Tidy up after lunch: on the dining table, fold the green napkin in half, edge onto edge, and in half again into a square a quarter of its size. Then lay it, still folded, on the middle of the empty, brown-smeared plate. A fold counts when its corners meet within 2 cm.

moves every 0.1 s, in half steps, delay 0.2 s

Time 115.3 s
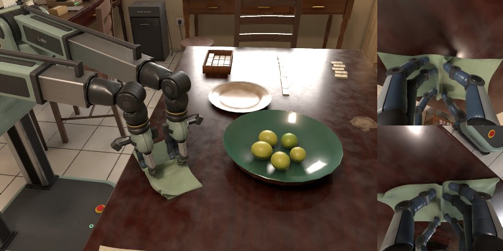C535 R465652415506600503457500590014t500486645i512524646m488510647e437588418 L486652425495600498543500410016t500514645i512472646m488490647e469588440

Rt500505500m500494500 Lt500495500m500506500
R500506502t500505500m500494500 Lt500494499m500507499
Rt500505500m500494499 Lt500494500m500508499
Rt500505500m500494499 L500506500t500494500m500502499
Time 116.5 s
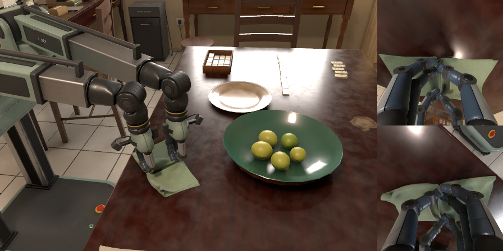C535 R465652415506600502457500590000t500494644i512507642m488505647e438588418 L485652425495600497543500410000t500501644i512489642m488494647e468588441

hold
R507464483495500495500 L509466485493498497500
R516426468488500490500 L518428469485498495500
R523394454482500486500 L525394456477498494500
R524382450481500484500 L525384452474500495500i500506498m500526486
R524382448479502484500 L526384448473500493500
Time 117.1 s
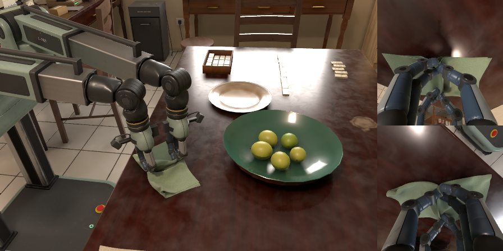C535 R467645411509600499457505590000t500494644i512507642m488505647e437580418 L487645421496600492544495410000t500501643i512489642m488494648e469581440

R525386446477502483500 L527386446473498491500
R527392446470502484500 L527390446470498488500
R523408452467502483500 L525406452466498485500
R509462483468502484500 L509462483466498485500
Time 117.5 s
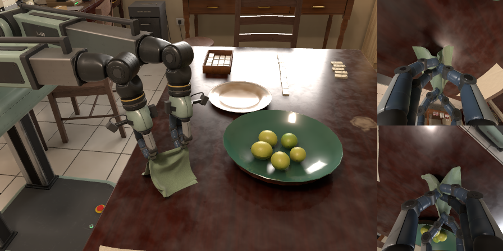C535 R472623401519597484459523588000t500495644i512507642m488505647e436566416 L492624411502597475544477413000t500501643i512489642m488495648e471566440

R490524519472502487500 L492524521472498487500
R477566548480500490500 L477566548480498490500
R468582561487500493500 L470582561487500493500
R467580565493500497500 L469580565493500497500
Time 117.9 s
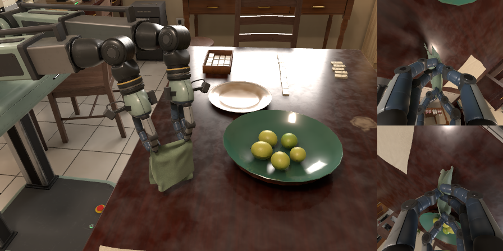C535 R473621400526592469462539584000t500495644i512507642m488505647e431568424 L493621410508592461542461418000t500501643i512489642m488495648e466568449

R465578567 L467578567
R465572567 L467572567t500478486
R465566569 L466568569
R465560569 L466560569
